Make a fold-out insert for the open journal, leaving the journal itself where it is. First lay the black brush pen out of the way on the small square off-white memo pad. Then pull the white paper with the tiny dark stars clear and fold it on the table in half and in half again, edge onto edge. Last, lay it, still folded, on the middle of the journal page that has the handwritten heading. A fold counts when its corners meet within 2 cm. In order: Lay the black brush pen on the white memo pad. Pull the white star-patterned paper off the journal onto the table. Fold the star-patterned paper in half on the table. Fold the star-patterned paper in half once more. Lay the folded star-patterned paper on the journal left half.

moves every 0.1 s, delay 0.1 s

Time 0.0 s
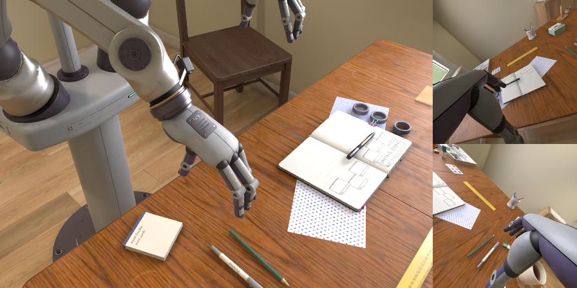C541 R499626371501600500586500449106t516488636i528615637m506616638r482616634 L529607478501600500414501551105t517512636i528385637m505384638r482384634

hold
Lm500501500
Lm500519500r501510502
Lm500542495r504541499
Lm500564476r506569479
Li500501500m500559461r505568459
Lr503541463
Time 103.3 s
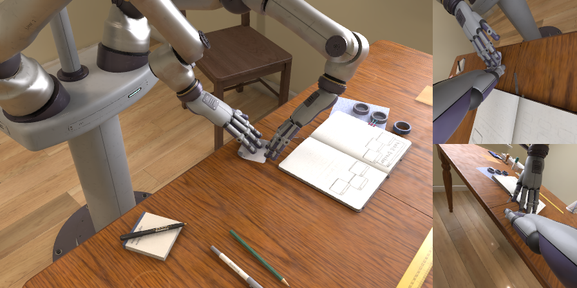C541 R498674459496599512595508469034t561614582i534660604m506670611r478660606 L560670447528594479595475519034t561386582i534341605m506330610r478340606

R496505501 Li500501501
Rm500494507
Lm500501501
Lm500502502
R495499500500498502500
R493494499499496501500m500494506 Li500501501m500501501
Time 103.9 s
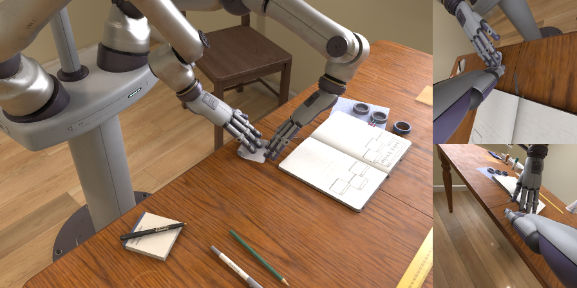C541 R498674459496599512595508469034t561614582i534660604m505670611r478660606 L560671447528594479595476520034t561386582i534341605m505330610r478340606

R489496500498493499500m500496504
R486500502496491497500m500499501 Li500502502
R487503502496492496500m500501499
R490504502497493497500m500501499 Lm500502502
R494507503498496498500m500502498 Li500503503
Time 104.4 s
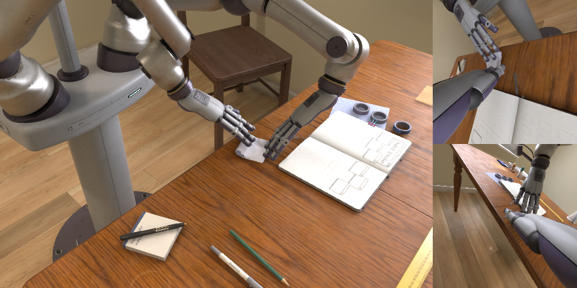C541 R493672459499600507598502481032t561614582i534660604m506666615r478660606 L559671447528594479595476519034t561386582i534340604m506329610r478340606

R497510503m500501498 Lm500502503
R498511502m500501499 Li500503504m500502503
R499510501m500501499
R498501501
R495494502
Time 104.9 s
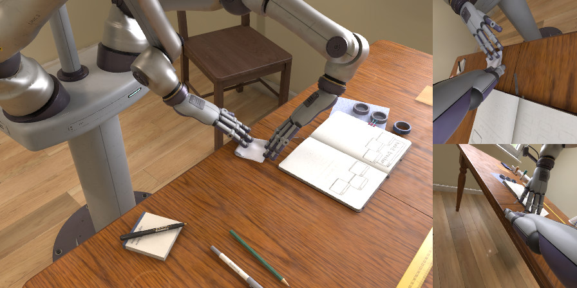C541 R491676460502600505599499484035t561614582i534660604m506671610r478661606 L559671447528594479595476519034t561386582i534341605m506329610r478340606

R493496503
R494502503 Li500503504
R495507503
R496511502m500498502
R497513501
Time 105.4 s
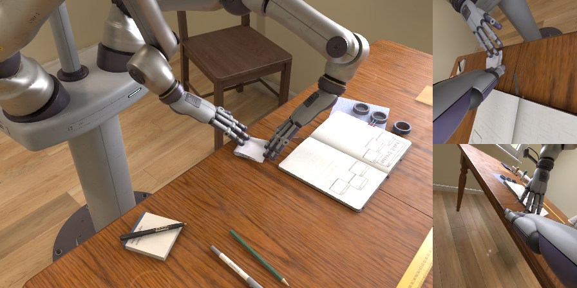C541 R489676461502600505599499484035t561614582i534660604m505672609r478662604 L559671447527594479595476519034t561386582i534341605m506329610r478340606

R497513501501499501500m500496504
R497511501m500495506r500497504 Lm500502502
Rm500493509r500496505 Li499504504
Rm500492511 Lm500503503
Rm500491511r501495506
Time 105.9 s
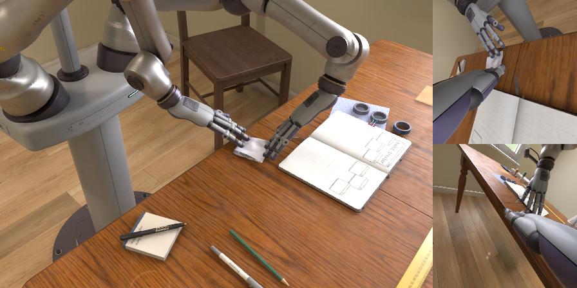C541 R489679462505600505599495484036t561614582i534660604m506674605r477663603 L559671447527594479595476519034t561386582i534341605m506330610r478340606

R497506500m500490512r501495506
R498499499m500490512r501495506
R498492498m500489512r501495506 Lm500503504
R496489495502499505500m500490511 Li499504505
R494490490503498503500
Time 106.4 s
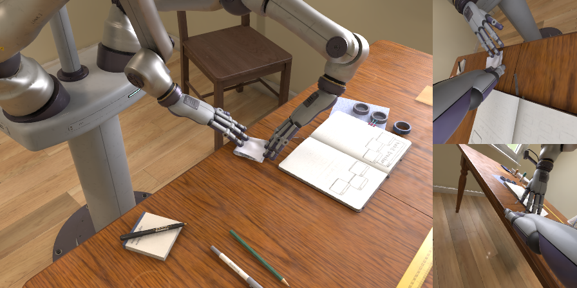C541 R489677461504600505599497485034t561614582i534660604m505669612r478659608 L559671447527594479595477519033t561386582i533341605m505330611r478340606

R492494485505497501500m500496504r500501498 Lm500503503
R492500483506496500500m500500501r500503497
R494506489m500502498r500503496
R496510497m500503497r500502498
R498512500m500503497 Lm500503504
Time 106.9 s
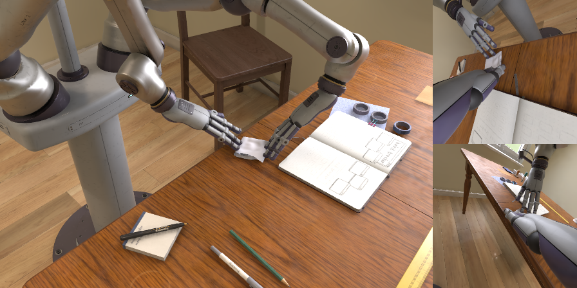C541 R485675455502599512599499490032t561614582i534660604m505666616r478661606 L559671447527594479595477519033t561386582i533341605m506331611r478340606

R498514501m500502498
R497516501m500500499
R497516501m500499501r500498502 Lm500502502
R497513501501500505500r500498502
Rr500497504 Li500503504
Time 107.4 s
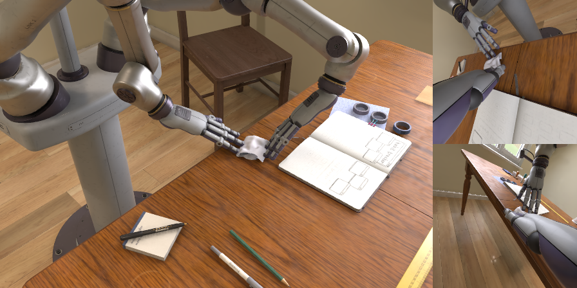C541 R484679455507599511599494490037t561614582i534660604m505675604r477664602 L559671447527594479595477519033t561386582i533342606m506331612r478340606

Rm500495507 Lm500501502
Rm500494508r501496506 Lm500502502
R499506500m500493509r501495507 Lm500501502
R499499499m500492510r501495506 Li500503503m500501501
R500490500m500491510 L502503499
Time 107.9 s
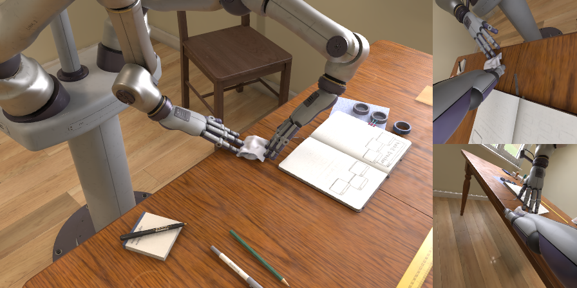C541 R484679455507599511599494490037t561614582i534660604m505675604r477664602 L559671447527594479595477519033t561386582i533342606m506330611r478340606

R499483501m500489511r500496505 L502496499m500501501
R498478503m500491509r500496504 L502489500m500500499
R496478506m500500501r500500499 L502486504500497497500i500501502m500499498
R495481508m500506495r500502497 L502487511500494499500i500498498m500498497
R496489505m500506494 L502487519500490500500i500497497
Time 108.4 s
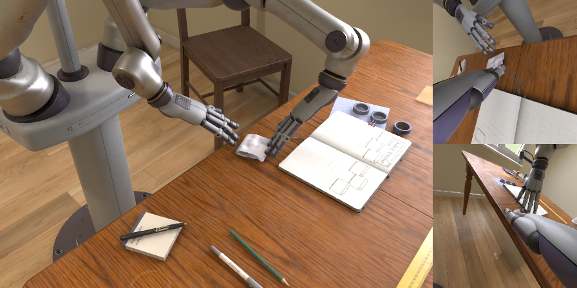C541 R483670457502599512599499490031t561614582i534660604m505664617r478658609 L560667447530593480594475521032t561386582i533344609m505330611r478340606

L502488524500487501500m500501500
R499500500 L502489527500485502500i500498497m500501501
R500500500m500501499 L501490525500486502500i500500499
L500492518500490502500
L500495512500493501500
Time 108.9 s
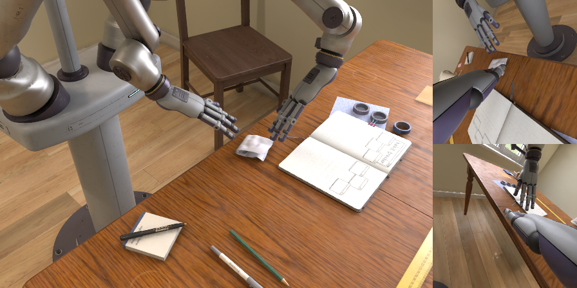C541 R482667458501599512599500490034t561614582i534660604m505670611r478660606 L561660461532594487587476544033t561386582i533341605m506330611r478340606

L500498506
hold
hold
hold
R509503500499503501500
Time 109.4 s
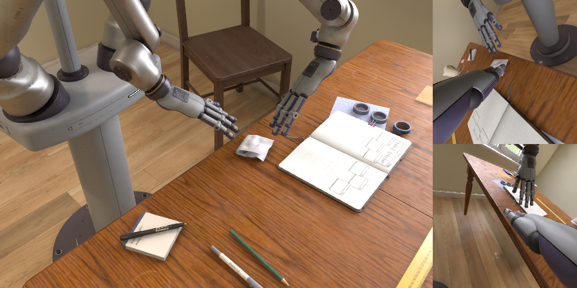C541 R482667458501599512599500490035t561614582i534660604m506670610r478660606 L561660463532594489585477548033t561386582i533342605m505330611r478340606

R517505500499506502500
R518507502500506503500
R514508502500504502500
R508510500499502501500
R502511500
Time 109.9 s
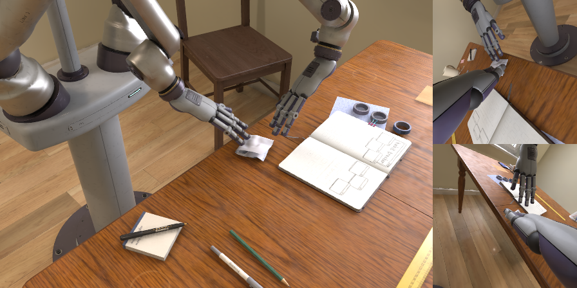C541 R489672458498599511598504481034t561614582i534660604m505670610r478660606 L561660463532594489585477548033t561386582i533342605m506330611r478340606

R500511500
R499511500
R499511501
R498512501
R496514502m500497503
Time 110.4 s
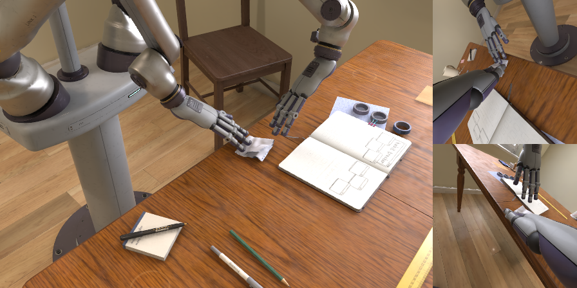C541 R490677458500599510598502481036t561614582i534660604m506674606r478662604 L561660463532594489585477548033t561386582i533342605m506330611r478340606

R496515502501500502500m500495506r500498503
Rm500494508
R496510501m500492511r501495507
Rm500490512r501494508
Rm500489513r501493509
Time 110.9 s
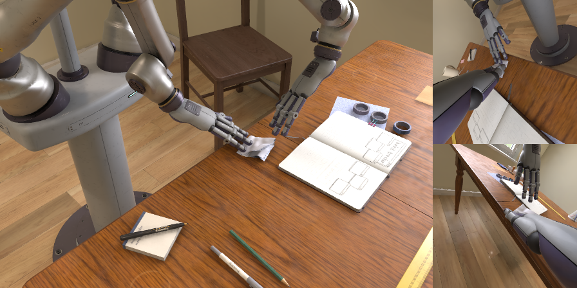C541 R490678459505599509598497480037t561614582i534660604m505675604r477664601 L561660463532594489585477548033t561386582i533342605m506330611r478340606

Rm500488514r501493509 L500500499
Rm500488515r501492510 L497500493500504500500
Rm500487515r501492510 L494501485500508500500
Rm500487516r501492510 L490501476501512499500
Rm500486515r501492509 L487501471500515499500
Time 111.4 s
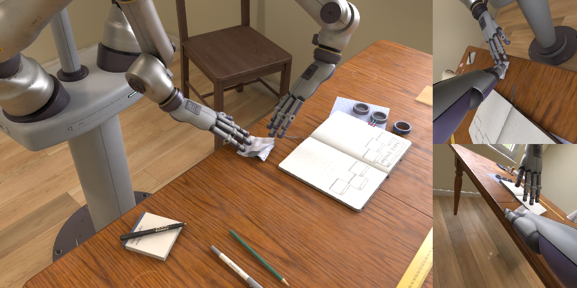C541 R490678459505599509598496480036t561614582i534660604m506673607r478662604 L559660459531594486588477541033t561386582i533342605m506330611r478340606

Rm500486515r501492509 L488503473500514499500
L491505478500511499500
Rm500486515r501492508 L495509487500506499500
Rm500485515 L499514494500502500500
Rm500485516 L501515497
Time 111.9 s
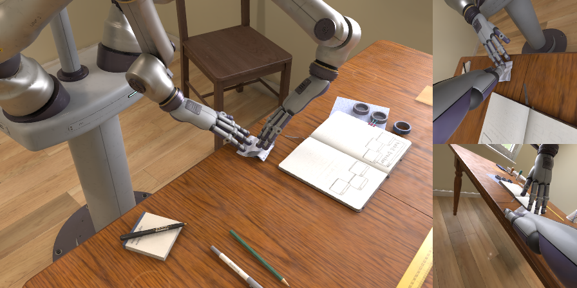C541 R491678459506599509598496480035t561614582i534660604m506672609r478661606 L554663447529594481594475522033t561386582i533342605m506330611r478340606

Rm500485516 L502514497
Rm500485516 L503513497
Rm500484516 L503512498
L503511499
Rm500483516 L503510500
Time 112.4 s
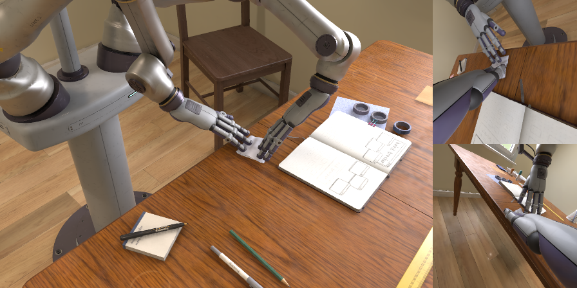C541 R491678459506599509598496480035t561614582i534660604m505671609r478660606 L555670446529594481594476522034t561386582i534341605m506329610r478340606

Rm500483516r501494507 L502507500i500500501
Rm500483517
Li500502503m500502503
Lm500503504
R492511501m500483517r501495506
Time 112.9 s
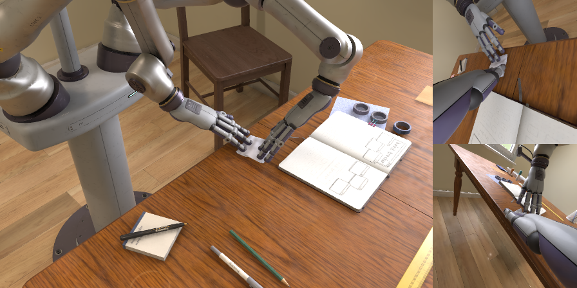C541 R491678459506599509598496480035t561614582i534660604m505671610r478660607 L556671446527594480595478523035t561386582i534340604m506328609r478340606

R493505500 Lm500503504
R494498499 Li500502502m500503504
R496493499m500483516 Li500503503m500504504
R496489500m500486514r500499502 L502502499
R491487504m500490509r500502497 L502495499i500504504m500505506
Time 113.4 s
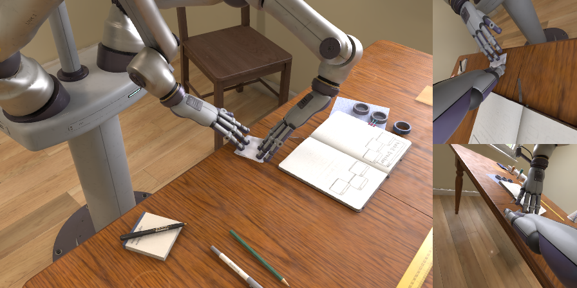C541 R490674458502599510598500481031t561614582i534660604m506662619r478655612 L555671446526594480595478522035t561386582i534340604m506328609r478340606

R487485507m500495504r499505495 L502487500m500505506
R486486509m500506495r500503496 L502484504500497498500i500502503
R488488508m500513488r500502497 L502485511500493499500i500499500m500499498
R493493505m500512487r500501498 L503487520500489500500i500498498m500497497
Rm500508491 L503488526500485500500m500497497
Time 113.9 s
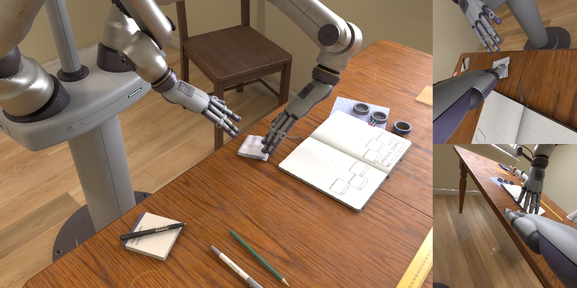C541 R484666462499599511598503481033t561614582i534660604m506667615r478660607 L557664451530594483592476531032t561386582i533342607m506331612r478340606

Rr500501499 L502488529500484501500
L501488527500485501500
L501491521500488501500
Rm500501499 L500494514500492501500
Rm500499500 L500498507
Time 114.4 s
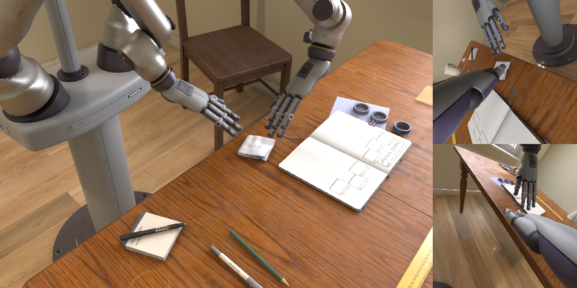C541 R484666462499599511598504481034t561614582i534660604m506670611r478661606 L557659464532594491582477553033t561386582i533342606m505330611r478340606

Rm500499500 L500499502501499500500
hold
Rm500501500 L500500499500500500500
hold
Lt511508504i499505506m500503502
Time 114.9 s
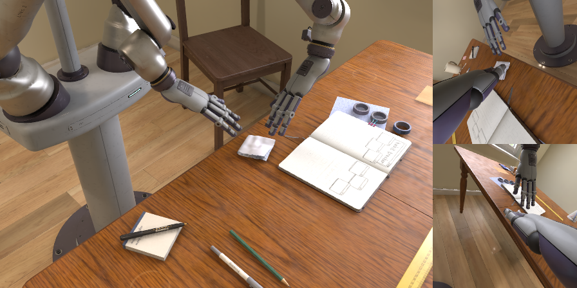C541 R484666462499599511598503481034t561614582i534660604m505670611r478661606 L557659464532594491581477554033t561386582i533342606m506330611r478340606

Lt524534521i498514515m500512511r501506507
Rm500501499 Lt516567542i496532526m500534523r502515514
Lt480592550i496532523m500546523r503528521
Lt438594535m500537514r503530519
Lt439564514i499512506m500519505
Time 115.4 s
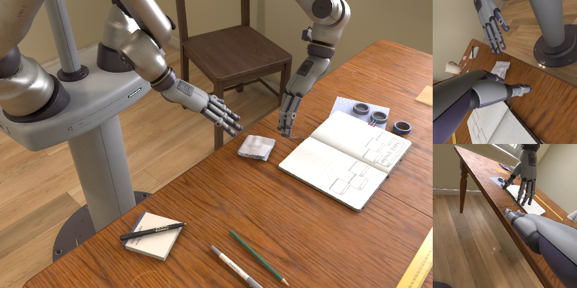C541 R484666462499599511598503481035t561614582i534660604m506671610r478661606 L557659464532594491581477554087t557479637i529377634m505375637r481366627

Lt466529501i499508504m500509501r501515506
Lt488512497r501510503
R499499499 L499500500t494501500i499506502m500506500r501510502
R495496494500502501500 L493499496500497502500t495497501i500502501m500502500r501508501
R490493489499504502500 L486499492500493505500t497489502i500505501m500503500
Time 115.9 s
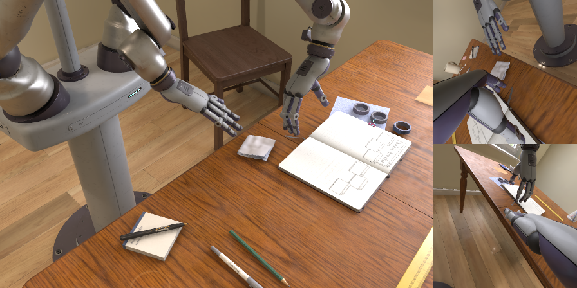C541 R484666462498599511598504481035t561614582i534660604m505671610r478661606 L557659464532594492581477554105t518510637i528387638m505386638r482384634

R485489482499505503500 L477498487500489507500t499499500i500502500m500503500
R480486477499506504500 L471498485500486509500t500495501i500504501m500502500
R478484474499508505500 L467497482500485510500t500489502i500506502m500503500
R478484474499508505500 L468497483500485510500t500483503i499509503m500504501
R478484472499508505500 L467497483500485510500t500487502i500507502
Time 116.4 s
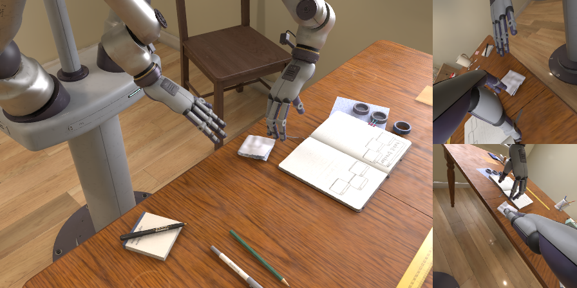C541 R474659450493599509595509469035t561614582i534660604m505671610r478661606 L542658456519598498568489572090t517498639i528393640m506389638r483388634

R478484472498508505500 L468498483500485510500t500494500m500501500
R480485474498507505500 L470500483499485509500t500519496i501492497m500497499
R482486476499506505500 L473502486499486509500i501491497
R486490482500505504500 L480507490500491507500t500516497
R491494489500503502500 L489513494500496503500i500498499
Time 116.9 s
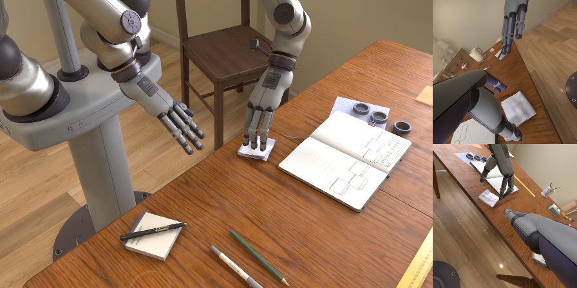C541 R462650436486599508588516456035t561614582i534660604m506671610r478661606 L525658448502600500547499588099t517505637i528390639m505389638r483388634

R496497495 L495517498500498501500
R499499498499501501500 L498519500
L500519500
R500501500500500500500 L500517499
L500510500
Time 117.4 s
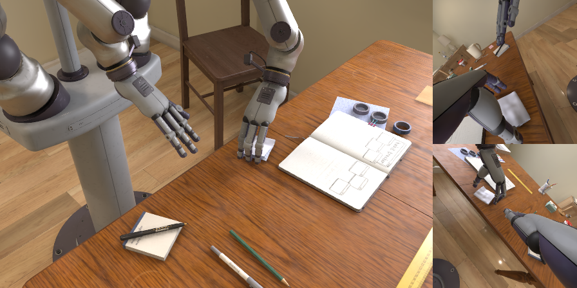C541 R461649434485598508587517454035t561614582i534660604m506671610r478661606 L523669446500600500545500589102t517508637i528390638m505389638r483388634

R500500501
L500500500
hold
Lt500497500i500502500m500503500r500502500
Lt500491500i499508500m500508500r501507500
Lt500488500i499511500m500512500r501511500
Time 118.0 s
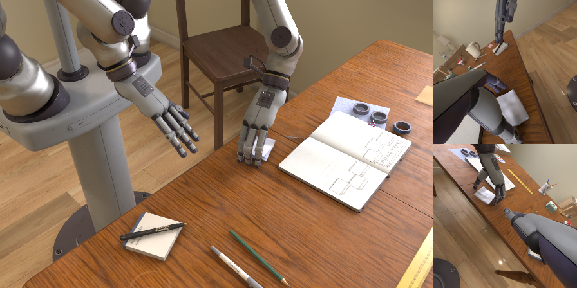C541 R461649434485598508587517454035t561614582i534660604m506671610r478661606 L523669446500600500545500589099t517506637i528391638m506390638r483389634

Lt500489500i499510500m500512500r501511500
Lt500495500i499509500m500505500r501511500
Lt500495500i500503500m500505500r500504500
Li500503500m500504500r500504500
Li500499500m500501500r500504500
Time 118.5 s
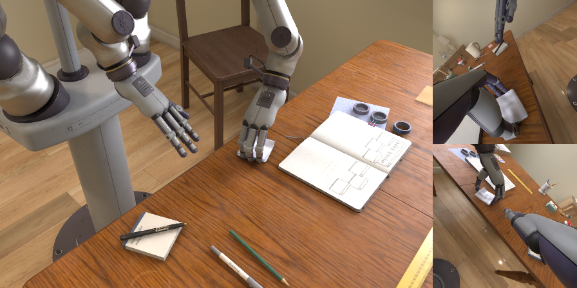C541 R461649434485598508587517454035t561614582i534660604m506671610r478661606 L523669446500600500545500589073t517493637i527404638m505403638r484403634

Li500500499r500505500
Lt500498500m500501500
Lt500498500i500501500m500501500
Lt500497500i500502500m500502500r500502500
hold
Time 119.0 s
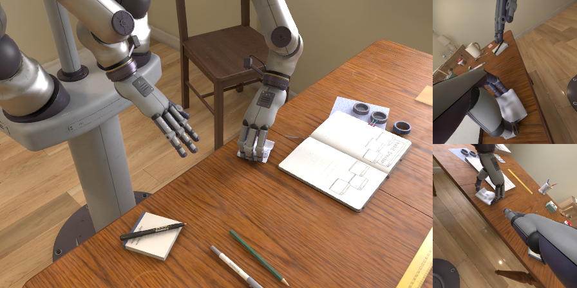C541 R461649434485598508587517454035t561614582i534660604m505671610r478661606 L523669446500600500545500589070t517491637i526405638m505405638r485409634

Lr500502500
Lt500497500i500502500m500502500
Lr500502500
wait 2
Lm500501500r500502500
hold
Lm500501500
hold
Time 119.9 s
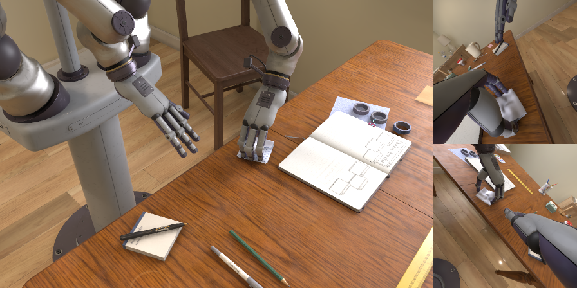C541 R461649434485598508587517454035t561614582i534660604m505671610r478661606 L523669446500600500545500589066t517489637i526406638m505407638r485412634

L500499500
L500496500
L500492500m500501500
L500488500
L501486500i500501500
L503483500
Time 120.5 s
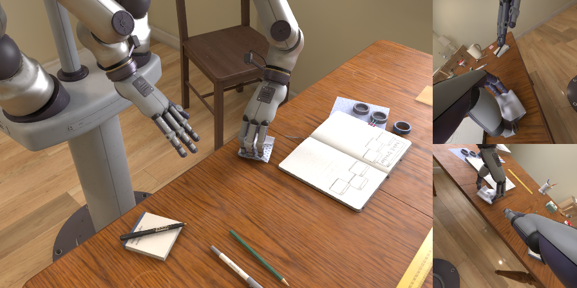C541 R461649434485598508587517454035t561614582i534660604m505671610r478661606 L523664446500600500545500589065t517489637i526407638m506407638r485412634

L504481500
L504481501m500501500r500501499
L504483501
L502490500
Li500501500
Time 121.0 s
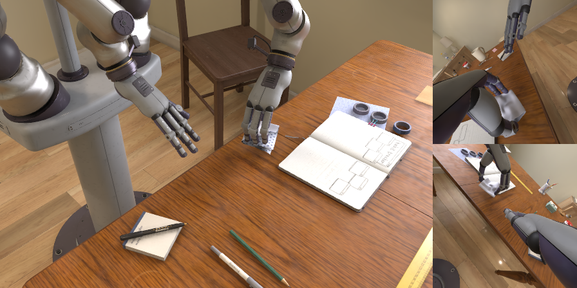C541 R461649434485598508587517454035t561614582i534660604m506671610r478661606 L525656447501600500545500589065t517489637i526407638m506408638r485413633

L500500500
hold
hold
hold
hold
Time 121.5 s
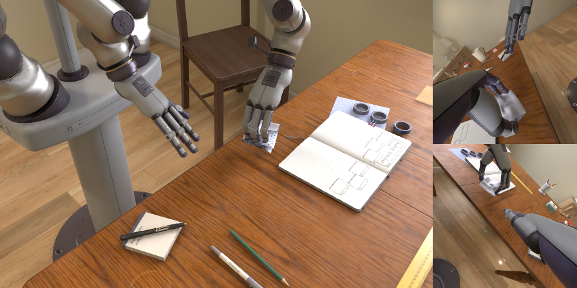C541 R461649434485598508587517454035t561614582i534660604m506671610r478661606 L525656447500600500545500589065t517489637i526407638m506408638r485413633

hold
hold
L507499500500496500500
L514497501500491500500
L521495502500487500500
L526495502499484500500
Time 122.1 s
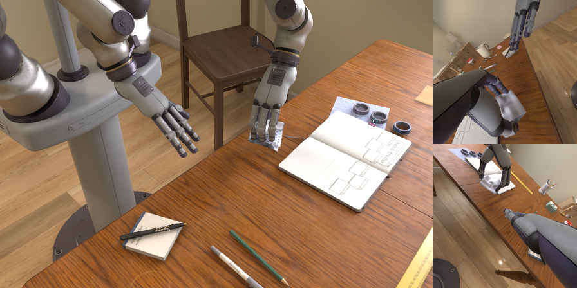C541 R461649434485598508587517454035t561614582i534660604m506671610r478661606 L529655447500600500537500593065t517489637i526407638m505408638r485413633

L530495501499482500500
L531495501500481500500
L531497502500481500500
L532498502500482500500t500499500
L531499502500482500500
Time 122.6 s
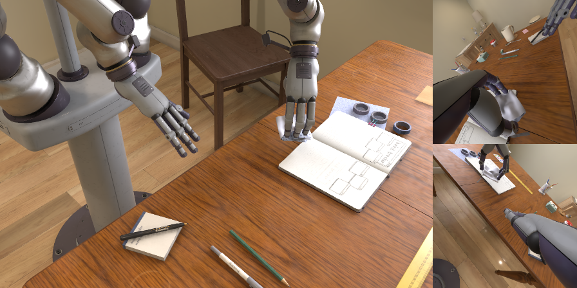C541 R461649434485598508587517454035t561614582i534660604m505671610r478661606 L546652448500600500503500600065t517489637i526407638m506408638r485413633

L530500502500481499500
L531501502500481499500
L532501501500482499500
L533501502500482500500
L533502502500482500500
